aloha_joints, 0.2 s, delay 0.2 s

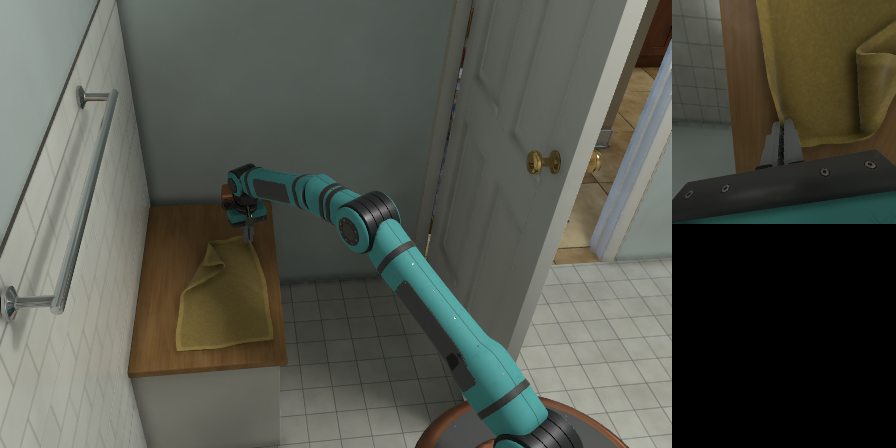R joints 58 61 53 0 66 14, 616 -908 470, -1 0 -100, 95 31 0, 4. Camera 625 625 1784, -14 -76 -63, -99 14 5
[1.021, 1.073, 0.917, -0.002, 1.150, 0.236, 0.03]

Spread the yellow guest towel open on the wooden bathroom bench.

[1.025, 1.088, 0.911, -0.008, 1.137, 0.336, 0.06]
